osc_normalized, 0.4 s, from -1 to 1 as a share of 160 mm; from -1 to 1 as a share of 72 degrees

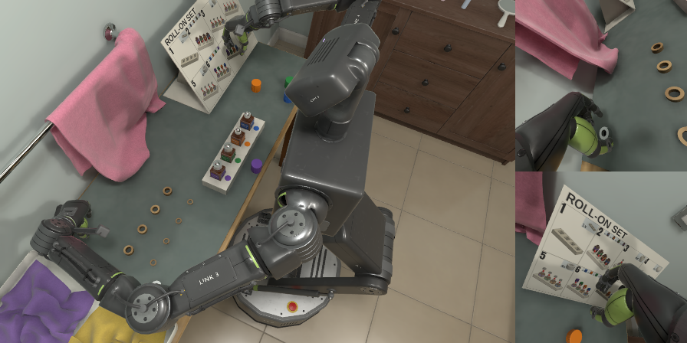R 352 -426 983, 0 0 -100, 91 -42 -1, 33, tips 15 23 124, 23 71 125, 6 71 125, -10 41 66, -21 39 60. L 595 234 843, 8 2 -100, -34 94 0, 28, tips 15 -17 124, 15 -76 125, 7 -43 74, -10 -40 66, -21 -39 60. Base. Camera 95 491 1836, 7 -49 -87, -97 -25 6

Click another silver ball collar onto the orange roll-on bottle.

[-0.002, -0.001, 0.000, 0.000, 0.000, 0.000, 0.31, 0.000, 0.000, 0.000, 0.000, 0.000, 0.000, 0.000, 0.000, 0.000, 0.000, 0.000, 0.000, 0.000, 0.000, 0.000, 0.117, 0.023, -0.069, 0.000, 0.000, 0.000, 0.43, 0.000, 0.000, 0.000, 0.000, 0.000, 0.000, 0.000, 0.000, 0.000, 0.000, 0.000, 0.000, 0.000, 0.000, 0.000, 0.000, 0.000, 0.000]
